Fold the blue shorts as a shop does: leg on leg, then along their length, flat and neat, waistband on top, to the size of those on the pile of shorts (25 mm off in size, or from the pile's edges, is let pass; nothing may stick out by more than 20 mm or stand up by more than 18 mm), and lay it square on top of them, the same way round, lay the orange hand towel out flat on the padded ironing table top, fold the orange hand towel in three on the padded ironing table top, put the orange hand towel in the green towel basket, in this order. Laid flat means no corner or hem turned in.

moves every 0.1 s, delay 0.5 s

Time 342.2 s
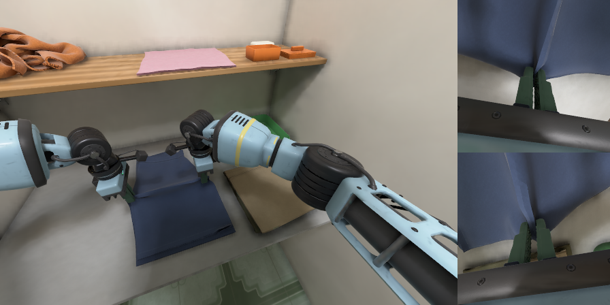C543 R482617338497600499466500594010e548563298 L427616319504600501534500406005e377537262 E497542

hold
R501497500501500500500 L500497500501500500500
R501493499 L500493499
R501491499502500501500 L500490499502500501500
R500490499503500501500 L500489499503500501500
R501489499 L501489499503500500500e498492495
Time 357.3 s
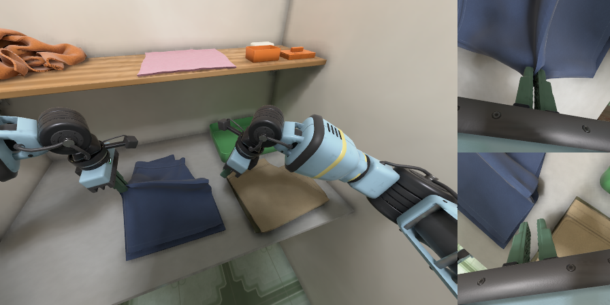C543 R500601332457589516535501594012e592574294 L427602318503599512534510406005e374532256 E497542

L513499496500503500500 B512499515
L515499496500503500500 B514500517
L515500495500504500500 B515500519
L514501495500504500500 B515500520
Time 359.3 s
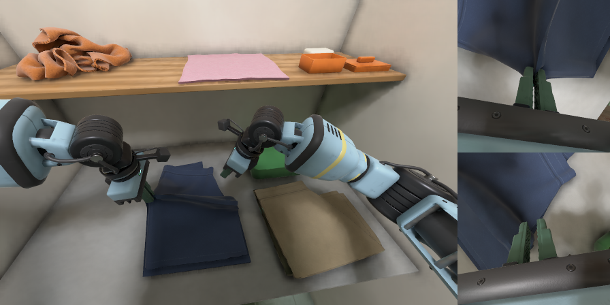C543 R500601332457589516535500594012e592574294 L449602310505599511515511402005e382529266 E497542

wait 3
R497500505501503501500
R494500511501506502500
R492501514501507502500
R491502516502508502500
R491503517502510502500
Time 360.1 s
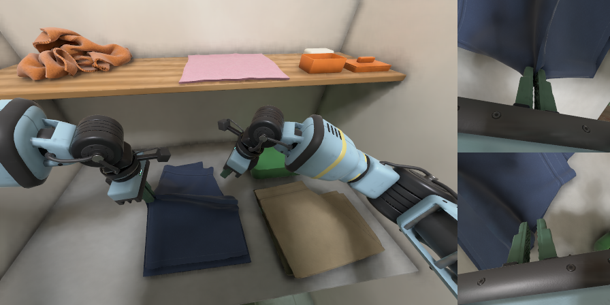C543 R500601332457589516535500594012e592574294 L450602310505599511515511402005e382529266 E497542

R491504518502511503500
R489505518502511504500
R489507518502511503500
R488508518502511503500
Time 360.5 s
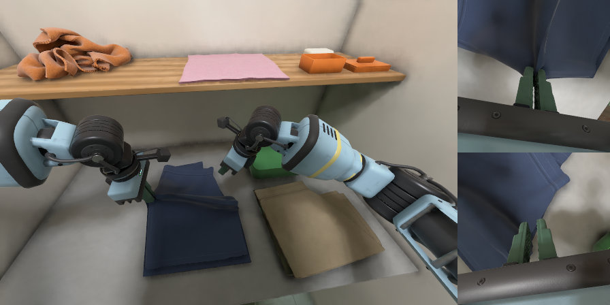C543 R497601337456587521543500590012e588575295 L450602310505599511515511402005e382529266 E497542

R488508517503511503500
R488509515503510503500
R489510514502509502500
R489512513502507502500
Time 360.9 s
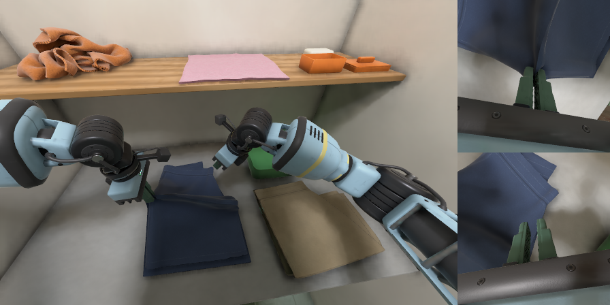C543 R493603345456585530557500582012e583576296 L450602310505599511515511402005e382529266 E497542

R489515512502506501500
R490516511501506501500
R490516509501505501500
R491516508502505501500
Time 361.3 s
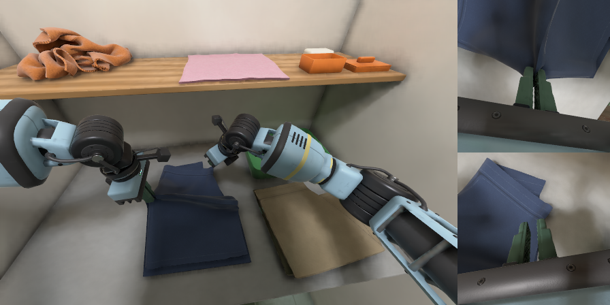C543 R488607352458582540569500572012e576579296 L450602310505599511515511402005e382529266 E497542

R492515506502504501500
R493514505501503501500
R494513504501503500500
R496507502500502500500
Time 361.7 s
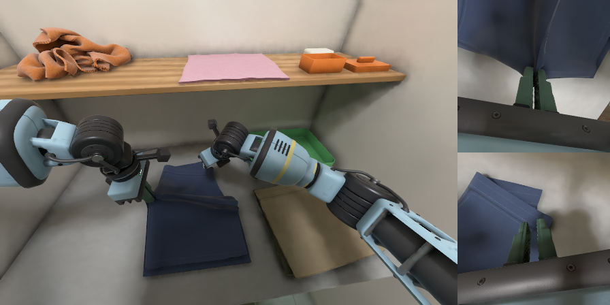C543 R483614357461580545576500565012e570581295 L450602310505599511515511402005e382529266 E497542

hold
hold
hold
R499503501
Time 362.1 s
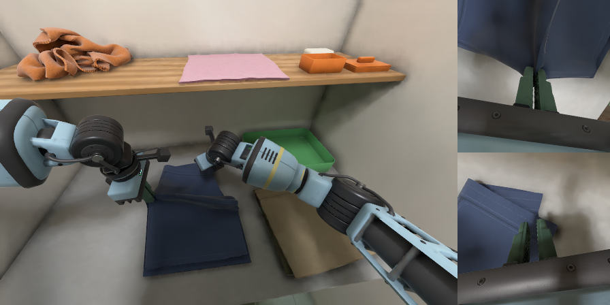C543 R480621360463579549579500561012e565584294 L450602310505599511515511402005e382529266 E497542

R498506502
R497508502501500500500
R496509502
R495510502
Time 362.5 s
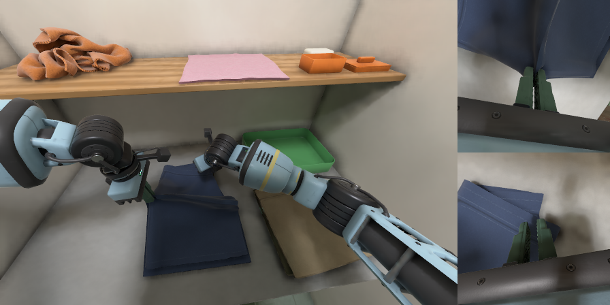C543 R479622360463579549580500560012e565584294 L450602310505599511515511402005e382529266 E497542

R496510502
R497509502
R498507502
R498504501
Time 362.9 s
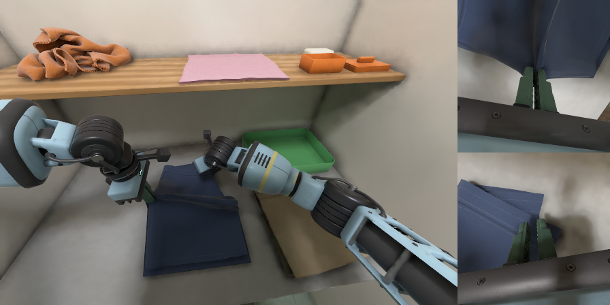C543 R478625361463579550580500560012e563585293 L450602310505599511515511402005e382529266 E497542

hold
hold
hold
R500501500
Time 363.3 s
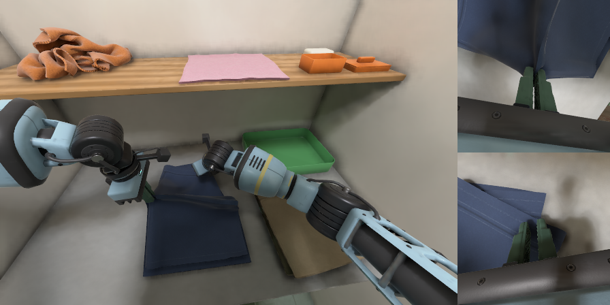C543 R476629362463579550580500560012e561586293 L450602310505599511515511402005e382529266 E497542

R500503500
R500505500
R500505500
R500504500
R500503500
hold
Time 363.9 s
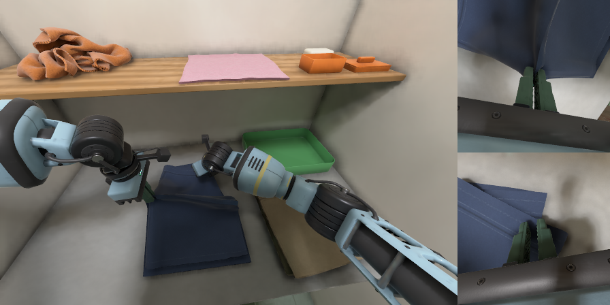C543 R476630362463579550580500560012e560587293 L450602310505599511515511402005e382529266 E497542

R500502500
R499502501
R497501502
R496501503
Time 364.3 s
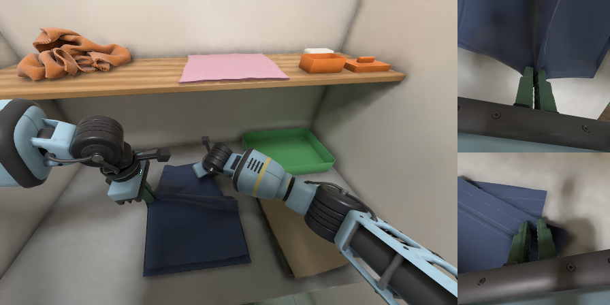C543 R476632362463579550580500560012e560587292 L450602310505599511515511402005e382529266 E497542

R494501504
R493501505
R492501506
R492501506
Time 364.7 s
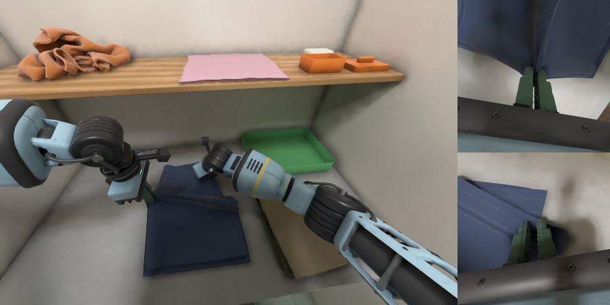C543 R475632363463579550580500560012e559587292 L450602310505599511515511402005e382529266 E497542

R492501506
R492501506
R491501506
R491501507
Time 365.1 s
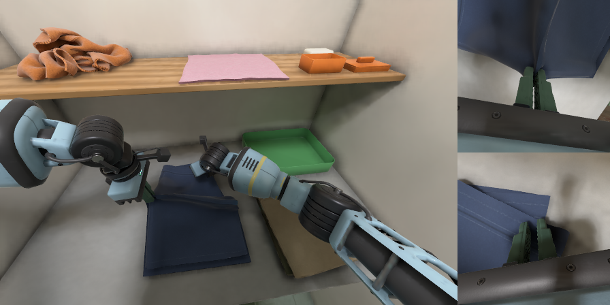C543 R473632364463579550580500560012e555586293 L450602310505599511515511402005e382529266 E497542

R491501506
R492501506
R493501505
R494501505
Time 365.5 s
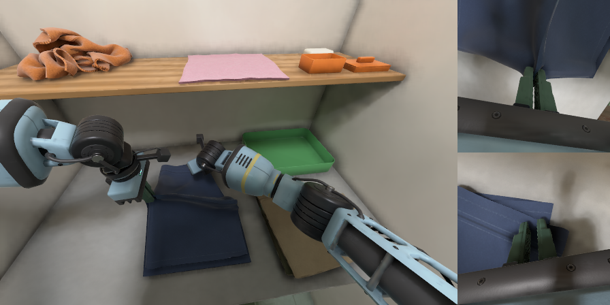C543 R470632367463579550580500560012e550584292 L450602310505599511515511402005e382529266 E497542

R494501504
R496501503
hold
R499501501
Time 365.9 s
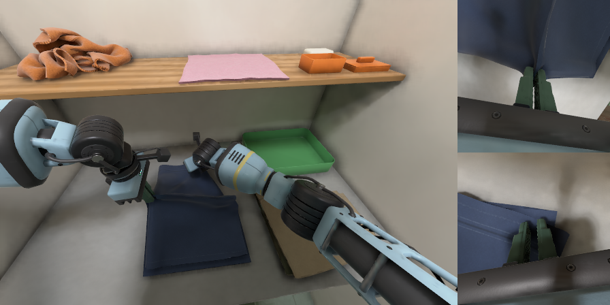C543 R466632369463579550580500560012e544582292 L450602310505599511515511402005e382529266 E497542

hold
hold
hold
hold
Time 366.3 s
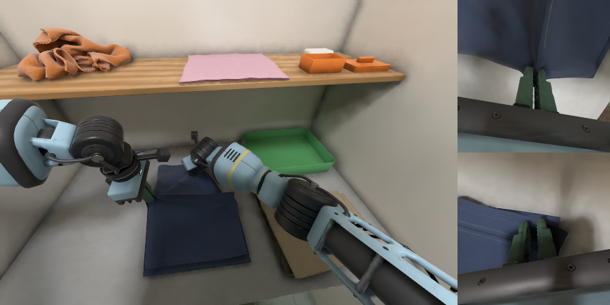C543 R465632370463579550580500560012e541580291 L450602310505599511515511402005e382529266 E497542

R500499500
R500497500
R500495501500501500500
R500494500500501500503
R500493499500500500503
R501493499
R502492499
R502491499500499500505
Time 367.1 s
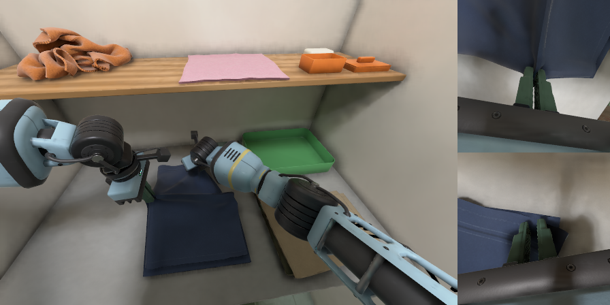C543 R465631370463579550580500560012e542580292 L450602310505599511515511402005e382529266 E497542

R505489497500497500500
R508487495500495501504
R513485494500494501500
R517485491500492500504
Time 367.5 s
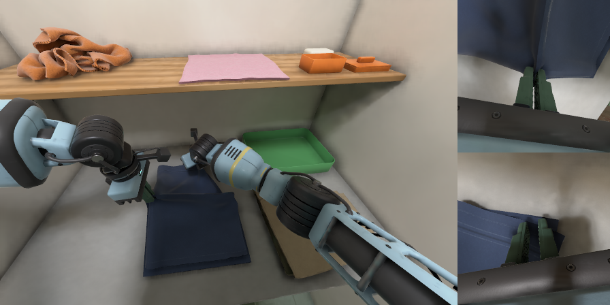C543 R465628370464579550580500560015e544579292 L450602310505599511515511402005e382529266 E497542

R521484489501490500500
R524484487500489500505
R526485485500488501500
R527485484500487501505
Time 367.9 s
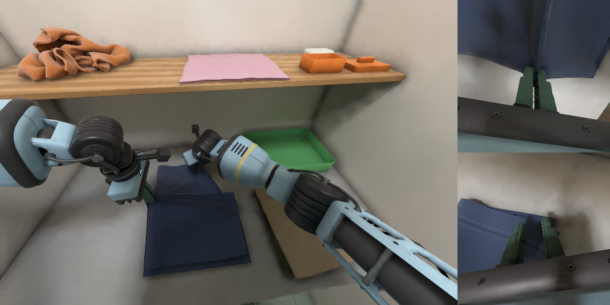C543 R468622368460578548577500564024e552579295 L450602310505599511515511402005e382529266 E497542

R528488483500486501500
R527490483500485501503
R525495483500485501500
R523497483500485501500
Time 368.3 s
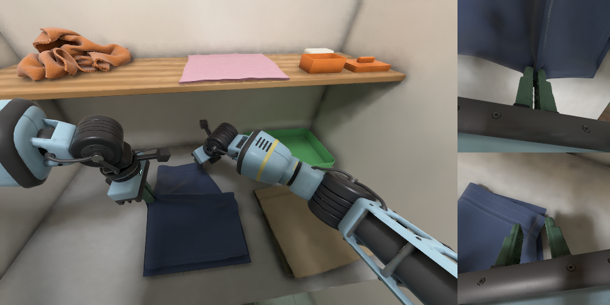C543 R478615363453578542567499575033e568580296 L450602310505599511515511402005e382529266 E497542

R521499482500486502500
R520500482500486502504
R520501482500486502500
R520501482500487502500
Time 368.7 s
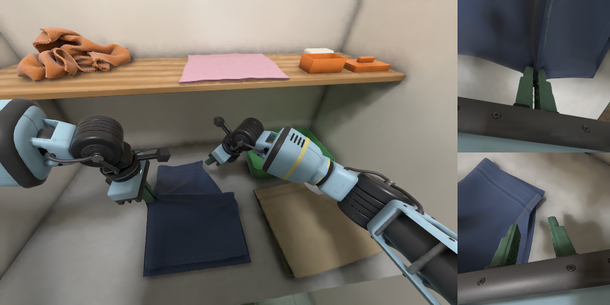C543 R490610356444577532549499587041e584581294 L450602310505599511515511402005e382529266 E497542

R519502481500488502500
R518503481500488502504
R518504482500489501500
R517503482500489501500
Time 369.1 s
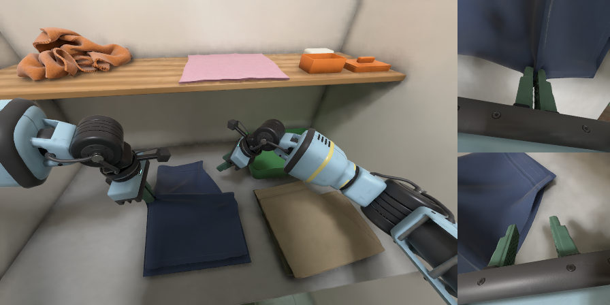C543 R499610348437575520529500596045e595582290 L450602310505599511515511402005e382529266 E497542

R516504482499490502500
R515505483499490502500
R514506484500491501500
R513506485500492501503
